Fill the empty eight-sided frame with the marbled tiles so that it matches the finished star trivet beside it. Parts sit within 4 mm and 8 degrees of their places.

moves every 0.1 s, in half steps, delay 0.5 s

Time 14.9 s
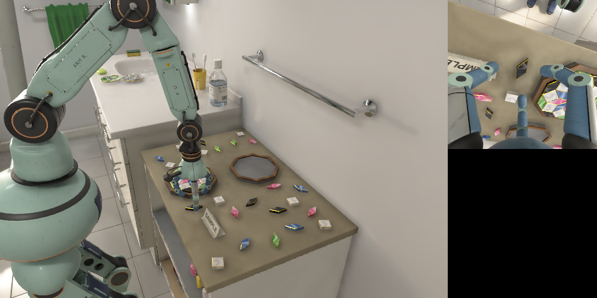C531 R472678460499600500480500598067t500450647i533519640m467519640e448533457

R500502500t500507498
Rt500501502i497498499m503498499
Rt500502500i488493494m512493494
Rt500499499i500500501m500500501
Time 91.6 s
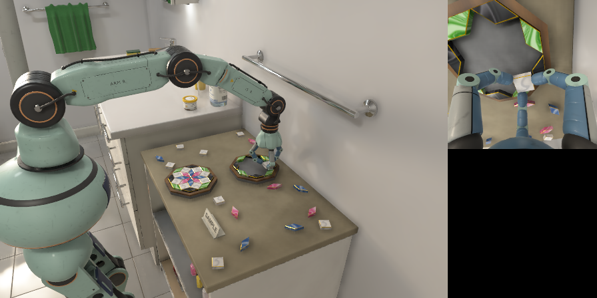C531 R537679511500600500593500463032t500475632i521512633m480512632e467575480

R500510500
R501510501
R503506500
R504504498
R506502497
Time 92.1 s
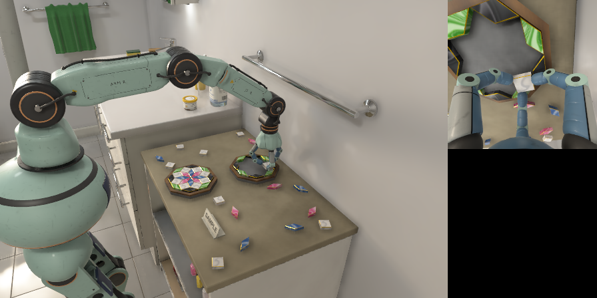C531 R536680511500600500593500464032t500475632i521512633m480512632e467576480

R506500497
hold
hold
hold
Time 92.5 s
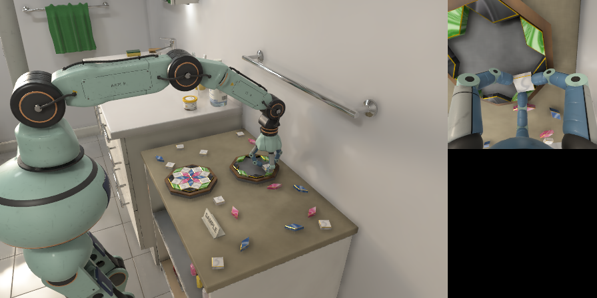C531 R537682511500600500593500464032t500475632i521512633m480512632e467578480

Rt500502500i497498499m502499499
R501498501t500499500i499500500m501500500
Rt500498500i502501500m498501500
R500498500t500496500i504502500m496502500
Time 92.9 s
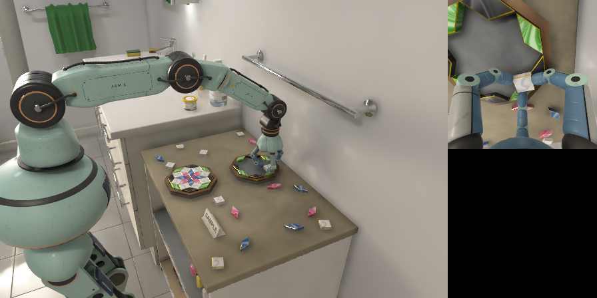C531 R538682510500600500593500464032t500475632i521512633m480512632e467579480

R499496499m495503500
R495490493500498500500
R490482478500494500500
R484474458500486500500t500499500i502501500m498501500
R471474431500478500500
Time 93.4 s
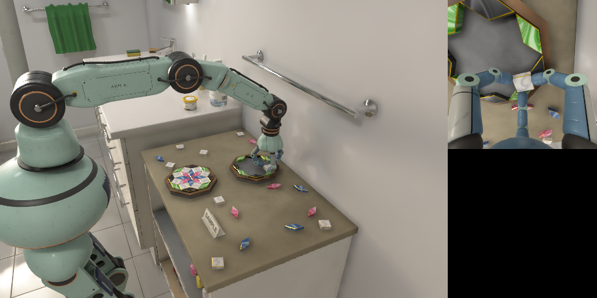C531 R538682511500600500593500464034t500473632i522513633m479512632e467579480

R461478406500472500500
R455488392499466501500
R452496386499464501500
R449500386499464501500
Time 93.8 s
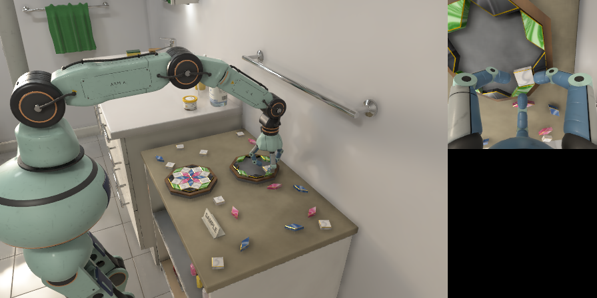C531 R536679507500600500594500467042t500471632i525514633m475515632e467570478

R447502385499464501500
R453502385499464501500
R457500386499464501500
R455498386499462501500
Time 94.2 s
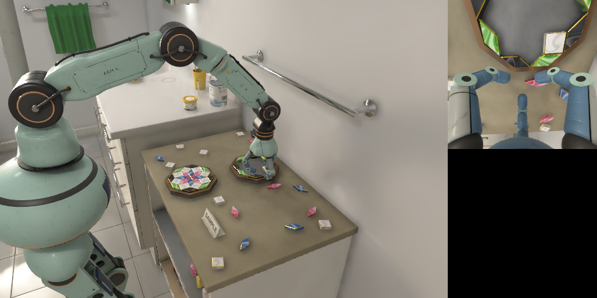C531 R528675486500600500599500490044t500470632i526515633m474515632e466552467

R452498389499462501500
R449500389499462501500
R449500389499462501500
R451502391499464501500
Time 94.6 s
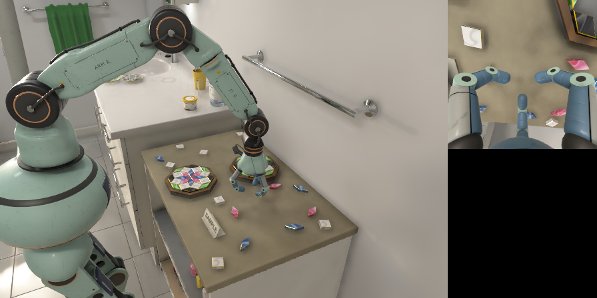C531 R517675461500600500598500518044t500470632i526515633m474515632e465543453

R452506386500464500500
R456514390500466500500
R460522402497468500500
R471528425497474500500
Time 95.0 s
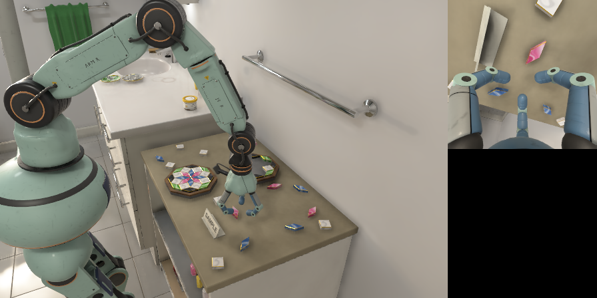C531 R506675436500600500589500545044t500470632i526515633m474515632e462537438

R479530449499482501500
R487524472
R497514489
R501508499499498499500
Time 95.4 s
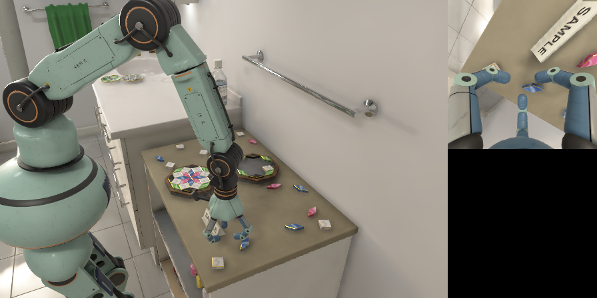C531 R496677411500600501574499567044t500470632i526515633m474515632e460537423

hold
hold
hold
R500506497
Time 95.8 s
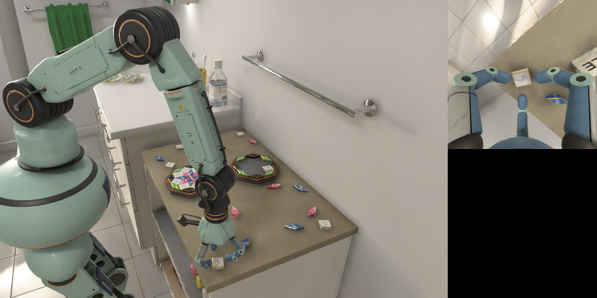C531 R492683401499600500566500575044t500470632i526515633m474515632e461541417

R500512497500498500500
R500514497
R499514499
R500512500
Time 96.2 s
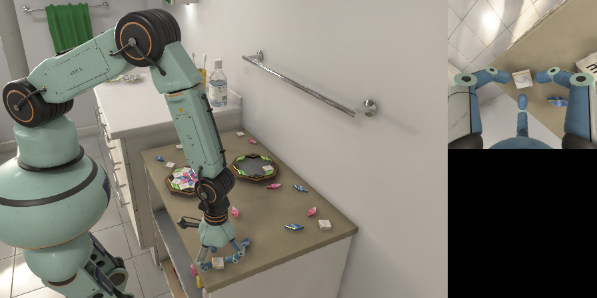C531 R493684401500600500566500575044t500470632i526515633m474515632e461541417

R500508500
hold
hold
Rt500506500i496497500m504497500
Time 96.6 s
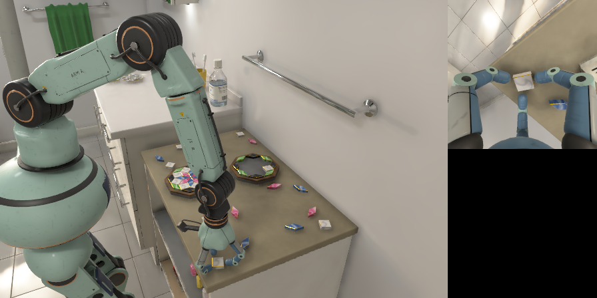C531 R492686401500600500565500576044t500470632i526515633m474515632e462544416

hold
Rt500505500i495497500m504497500
Rt500503500i495498500m504498500
Rt500500499i498499499m502499499
Rt500502498i495497497m505497497
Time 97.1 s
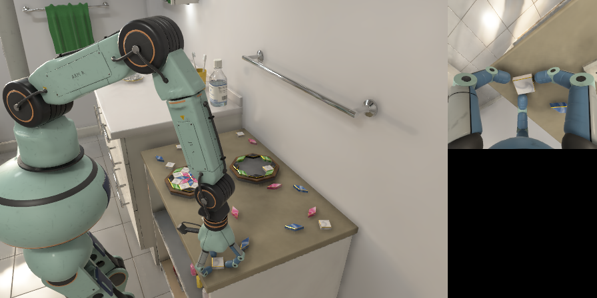C531 R492687401500600500565500576044t500470632i526515633m474515632e462545416

Rt500504497i493496495m508496495
hold
Ri493496496
hold
hold
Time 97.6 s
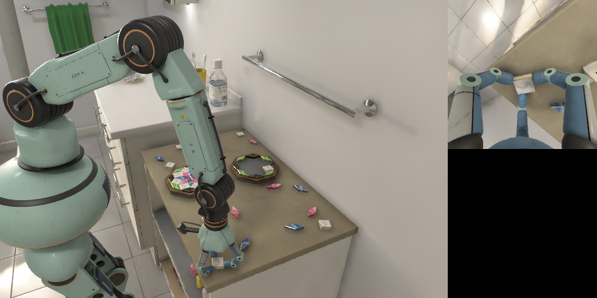C531 R492687401500600500565500576035t500475633i522513633m478513633e462545416

R500492500m506496497
R501484501
R503472508
R505462518500502500500
R515458540500504500500
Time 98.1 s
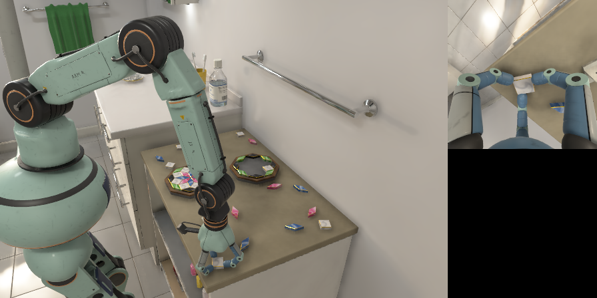C531 R492687401500600500565500576033t500476632i522512632m478512632e462545416

R526460567500508500500
R536470592501510501500
R542480611501512501500
R544492615500512500500
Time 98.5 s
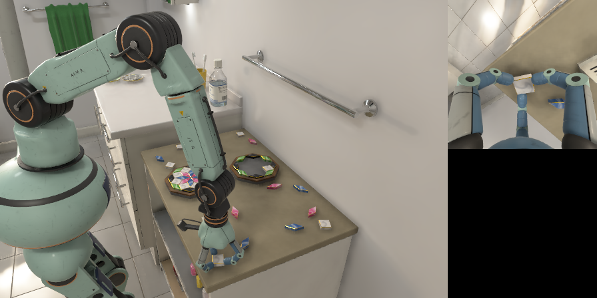C531 R493683402500600500565500576033t500475632i522512632m478512632e460540418

R544498612500512500500
R547502615503512500500
R550502618503512500500
R546500622501512499500
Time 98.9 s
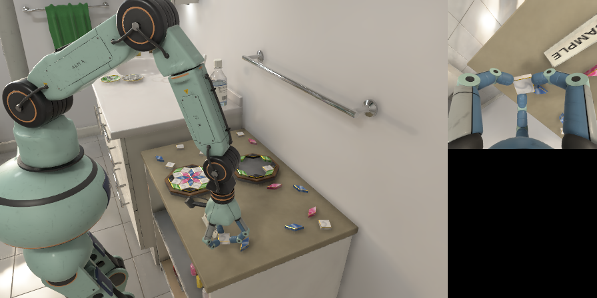C531 R499675419500600500570500571033t500475632i522512632m478512632e461535432

R539498624501514499500
R540498623501514499500
R543504620501512499500
R543502620501512499500
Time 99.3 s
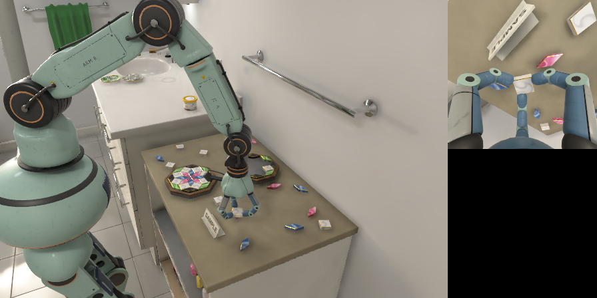C531 R509675444500600500576500565033t500475632i522512632m478512632e464539448

R543500620503512500500
R541500618503512500500
R540504614501512499500i494495496m506496496
R541508607501512499500
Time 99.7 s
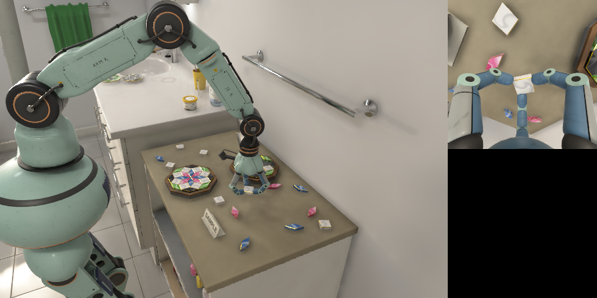C531 R518674471500600500583500556033t500475632i522512632m478512632e465546463

R537514596501510499500
R529520578501508499500
R520522556501506499500
R512516532
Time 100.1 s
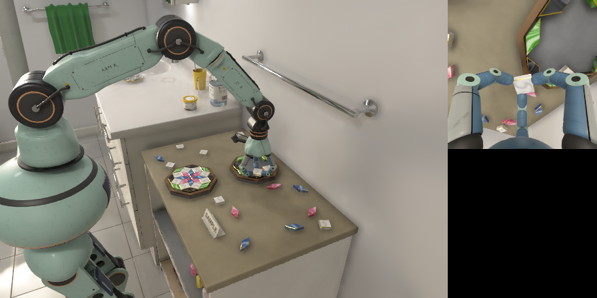C531 R527675498500600500588500548033t500475632i521512632m478512632e465558476

R506510514
R503506503
hold
R500502500
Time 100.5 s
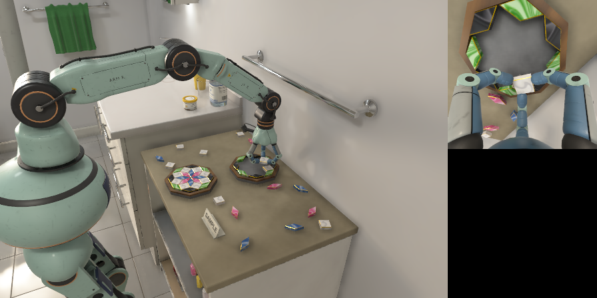C531 R534678517500600500591500542033t500475632i522511632m478512632e465577484

hold
hold
hold
R501500501
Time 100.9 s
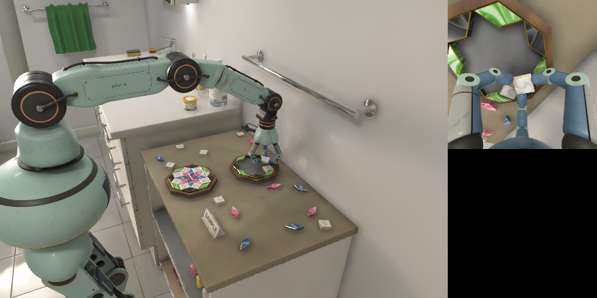C531 R535680520500600500591500541033t500475632i522511632m478512632e465580485

R502500504i494496497m506495497
R502504504
R500506503
R499508501
R501506501
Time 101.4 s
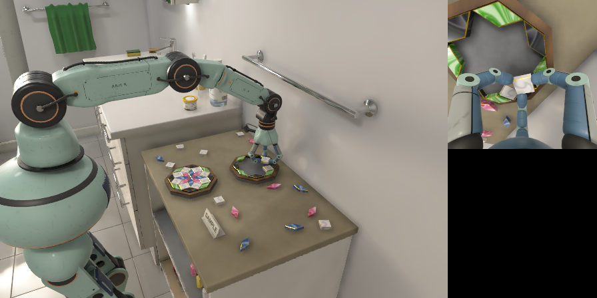C531 R535680520501600500591499541033t500475632i522511632m478512632e465581485

R506504500
R508500500500502500500
R507500501
R506500503500502500500
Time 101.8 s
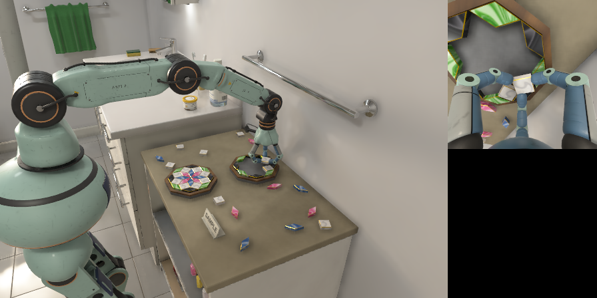C531 R536681521501600500591499541033t500475632i522511632m478512632e465582485

hold
hold
hold
hold
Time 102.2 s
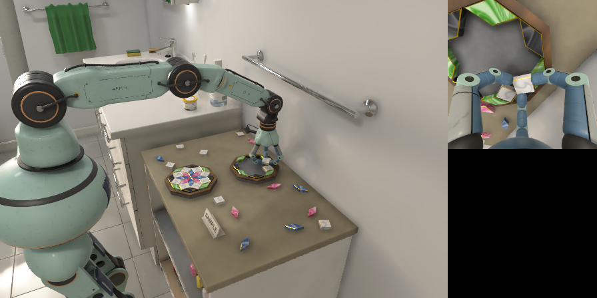C531 R537682521500600500592499540033t500475632i522511632m478512632e465586485

R501500501
hold
R501500501t500505498i495497497m505495496
hold
hold
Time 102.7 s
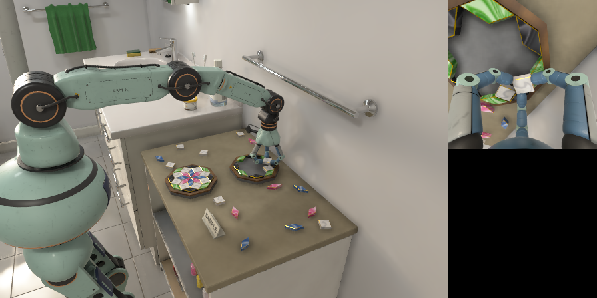C531 R537682521500600500592500540033t500475632i522511632m478511632e465587485

Rt500504498i496498498m504496497
Rt500501499i499499499m502499499
Rt500499500i501501500m499501500
R500498500t500497500i503502500m497502500
